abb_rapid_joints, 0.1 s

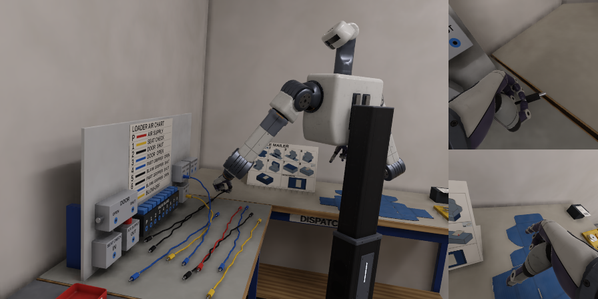R joints -16 23 18 130 -5 -93 83, 391 -460 228, 36 4 -93, 10 -99 0, 72, tips 15 -12 123, 15 105 124, 6 43 74, -10 40 66, -22 39 60. L joints 19 31 -45 85 9 -45 74, 569 178 48, 12 -34 -94, -95 -33 0, 0, tips 18 -35 106, 20 -50 108, 6 -45 63, -10 -43 56, -22 -42 51. Torso joints 936. Base. Camera -927 1199 574, 82 -55 -16, -54 -84 7
T_ROB_R: MoveAbsJ [-15.6,23.1,18.5,129.7,-5.3,-93.1,83.0], vmax, fine, tool0;
T_ROB_R: g_MoveTo 71.7;
T_ROB_R: Set_thumb [15.1,-12.3,123.0];
T_ROB_R: Set_index [15.0,105.5,123.6];
T_ROB_R: Set_middle [6.1,43.3,74.4];
T_ROB_R: Set_ring [-9.8,39.9,66.3];
T_ROB_R: Set_little [-21.6,38.8,60.0];
T_ROB_L: MoveAbsJ [18.8,31.2,-44.6,85.2,9.2,-44.5,73.7], vmax, fine, tool0;
T_ROB_L: g_MoveTo 0.0;
T_ROB_L: Set_thumb [18.1,-35.1,106.0];
T_ROB_L: Set_index [19.7,-50.2,107.8];
T_ROB_L: Set_middle [6.4,-44.7,62.9];
T_ROB_L: Set_ring [-10.0,-43.1,55.8];
T_ROB_L: Set_little [-21.8,-41.8,51.1];
Set_torso [936.2];
Set_base [0.0,0.0,0.0];

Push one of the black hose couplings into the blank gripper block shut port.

T_ROB_R: MoveAbsJ [-15.7,23.0,18.5,129.8,-5.3,-93.0,83.1], vmax, fine, tool0;
T_ROB_R: g_MoveTo 71.6;
T_ROB_R: Set_thumb [14.9,-11.9,123.1];
T_ROB_R: Set_index [14.8,105.7,124.1];
T_ROB_R: Set_middle [6.1,43.3,74.2];
T_ROB_R: Set_ring [-9.7,40.2,66.1];
T_ROB_R: Set_little [-21.5,38.7,59.6];
T_ROB_L: MoveAbsJ [17.7,32.7,-41.8,93.4,6.9,-54.0,78.9], vmax, fine, tool0;
T_ROB_L: g_MoveTo 0.5;
T_ROB_L: Set_thumb [18.9,-46.2,100.5];
T_ROB_L: Set_index [22.1,-38.4,99.7];
T_ROB_L: Set_middle [6.4,-44.4,63.5];
T_ROB_L: Set_ring [-10.2,-43.7,55.5];
T_ROB_L: Set_little [-21.2,-40.9,51.8];
Set_base [-0.1,0.1,0.0];
